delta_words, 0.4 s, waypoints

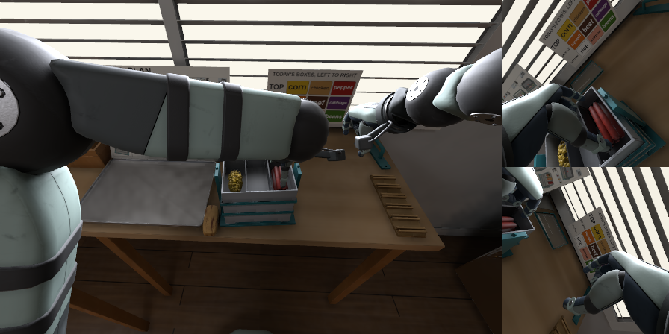R 226 290 361, 13 98 16, -22 -12 97, 35, tips 13 7 105, 13 72 105, 5 37 63, -8 34 56. L 70 358 341, 5 100 -1, 5 -1 -100, 53, tips 12 4 104, 13 -85 105, 5 -38 52, -8 -36 47. Base. Head 3 46. Camera 513, 0 72 70, 100 0 0

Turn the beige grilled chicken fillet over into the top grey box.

R left 72 down 10 near 23 tipaway 6 ccw 15 tipright 6 close 8t500503500i500497500m500499500r499500500 L left 38 up 35 away 10 tipnear 1 ccw 2 tipright 11 open 8t501507499i500495499m500501508r500500505
